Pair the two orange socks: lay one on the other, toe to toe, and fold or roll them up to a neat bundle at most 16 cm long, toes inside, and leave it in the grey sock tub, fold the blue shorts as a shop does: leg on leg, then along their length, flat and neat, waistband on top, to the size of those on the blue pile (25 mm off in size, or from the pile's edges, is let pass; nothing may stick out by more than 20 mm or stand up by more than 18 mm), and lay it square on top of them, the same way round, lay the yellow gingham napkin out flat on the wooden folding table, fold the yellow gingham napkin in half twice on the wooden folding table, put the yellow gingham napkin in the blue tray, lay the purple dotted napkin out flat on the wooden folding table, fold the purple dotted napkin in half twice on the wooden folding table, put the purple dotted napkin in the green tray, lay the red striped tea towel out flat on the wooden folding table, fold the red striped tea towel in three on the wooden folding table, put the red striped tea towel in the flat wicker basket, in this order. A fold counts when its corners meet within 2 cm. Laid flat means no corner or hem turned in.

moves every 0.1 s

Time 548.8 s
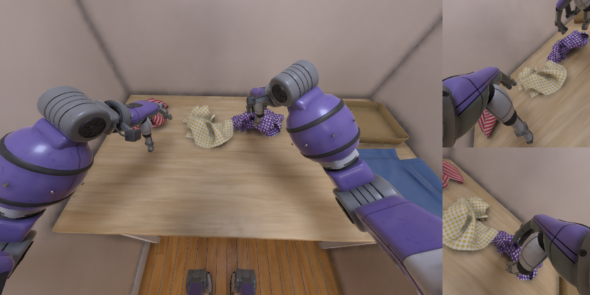C554 R526593351499600504485496599046t515517624i524577626m506577625r490540566e577582274 L454588328504599513475514404096t515512623i524394624m506394625r490459566e401580250 E500554

R470507530497505500500
R472510529497505500500
R474514528497505500500
R477519527497506500500e477485518
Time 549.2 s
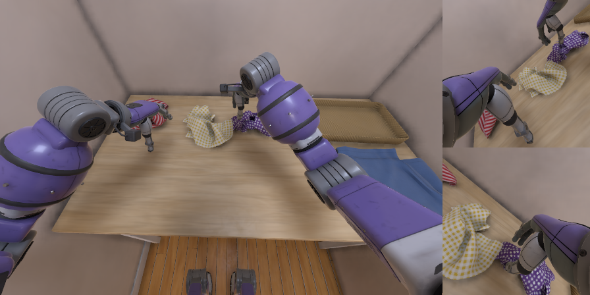C554 R514598363499600498492502600046t515516624i524577626m506577625r490540566e562578284 L454588328504599513475514404096t515512623i524394624m506394625r490459566e401580250 E500554

R480524526496506500500e480483517
R484527526496507500500
R484530525496507500500
R487525520497506500500
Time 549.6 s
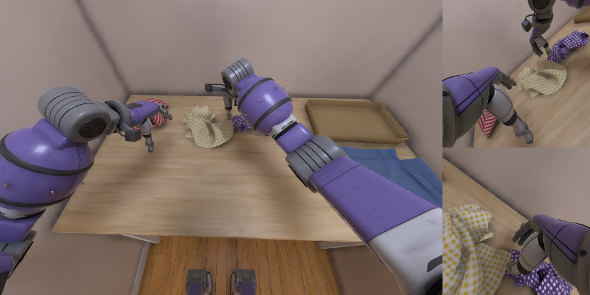C554 R507610373500600491502509600046t515516624i524577626m506577625r490540566e550571291 L454589328504599513475514404096t515512623i524394624m506394625r490459566e401580250 E500554

R492518514498504500500
R497509507
R499504502500501501500
hold
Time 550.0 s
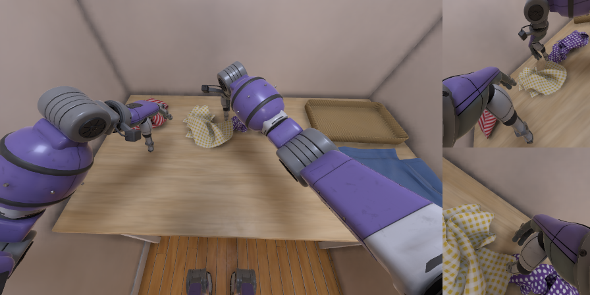C554 R505613376499599489505511599046t515516624i524577626m506577625r490540566e545568293 L454588328504599513475514404096t515512623i524394624m506394625r490459566e401580250 E500554

R500500500
hold
hold
R499507499
R498515498
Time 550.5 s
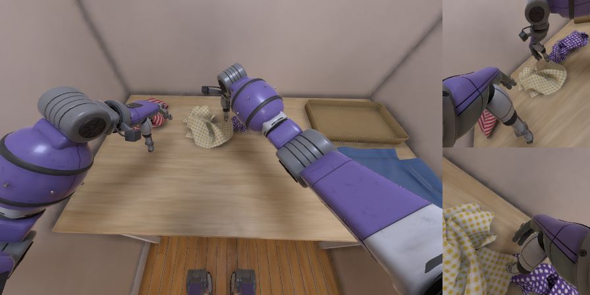C554 R505615376499599490505511599046t515516624i524577626m506577625r490540566e545569293 L454588328504599513475514404096t515512623i524394624m506394625r490459566e401580250 E500554

R497518497
R497517497
R498514498
R500510499
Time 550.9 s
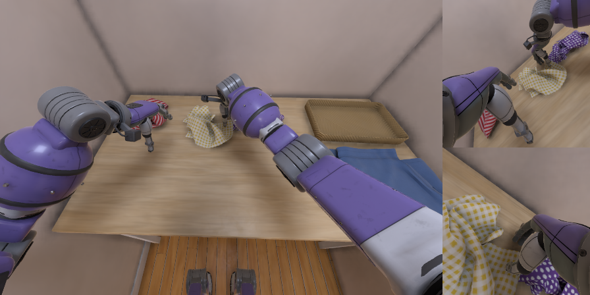C554 R504622375499599489505511599046t515516624i524577626m506577625r490540566e543571291 L454589328504599513475514404096t515512623i524394624m506394625r490459566e401580250 E500554

R500509500
R500508500
R500506500
R500502500
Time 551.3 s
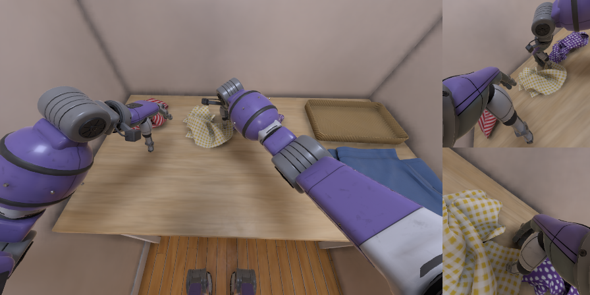C554 R504624375499599490505510599046t515516624i524577626m506577625r490540566e543571291 L454588328504599513475514404096t515512623i524394624m506394625r490459566e401580250 E500554

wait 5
R499500500
hold
hold
hold
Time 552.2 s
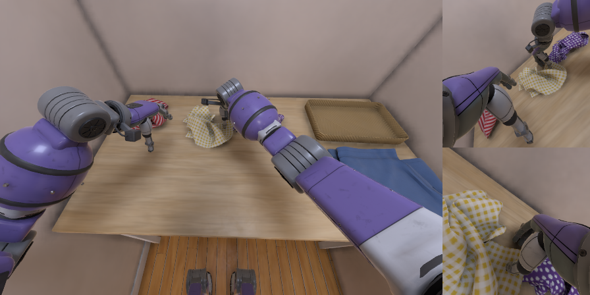C554 R504624375499599490505510599046t515516624i524577626m506577625r490540566e542571291 L454589328504599513475514404096t515512623i524394624m506394625r490459566e401580250 E500554

R500500499t500505500i500494500m500494500
R500500497t500511500i500488500m500489500
R500501495t500512500i500487500m500488500
R500501495t500511500i500487500m500488500
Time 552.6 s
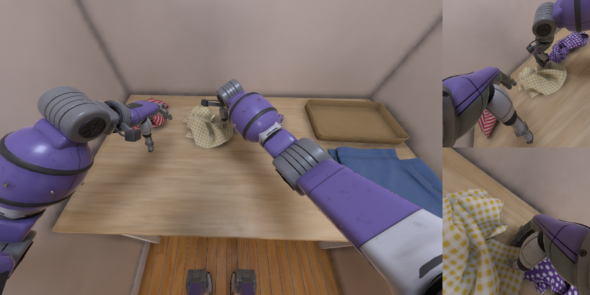C554 R504624373499599490505510599022t515527624i524564626m506565625r490540566e543572290 L454589328504599513475514404096t515512623i524394624m506394625r490459566e401580250 E500554

R500500495t500510500i500494500m500495500
R500501496t500503500i500495500m500495500
R500501497t500504500m500496500
R500500499t501505499i499495499m500497499r500500499
